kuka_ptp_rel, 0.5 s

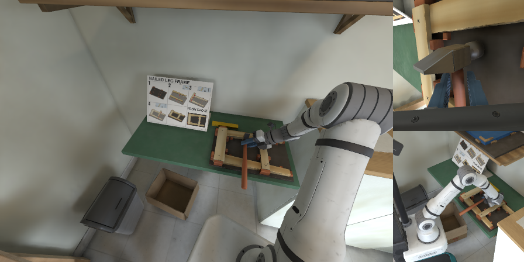R joints -3 41 107 59 57 -60, 551 190 874, -13 71 -69, 27 -64 -72, 24. Torso joints 477. Base. Head 29 47. Camera -7 189 1508, 60 33 -73, 49 -87 0

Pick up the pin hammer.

PTP_REL {A1 -2.32, A2 -2.33, A3 0.38, A4 -6.04, A5 -5.62, A6 6.59}
GRIP(31.4)
